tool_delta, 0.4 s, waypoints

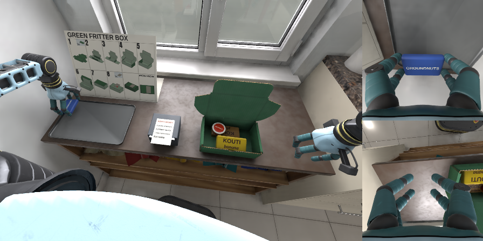R 405 447 178, 2 100 8, -98 0 19, 34, tips 18 -25 131, 19 25 131, -19 25 131, -19 -25 131. L -523 525 436, -17 98 0, -1 0 -100, 78, tips 18 48 131, 19 -47 131, -19 -47 131, -19 48 131. Base. Head 17 56. Camera 1319, 0 83 56, 100 0 0

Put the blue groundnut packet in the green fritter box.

R500500500500500500501t500500500i500500500m500501500r500500500 L592526435507500536485t500486500i500523499m500523499r500479500 B500500500
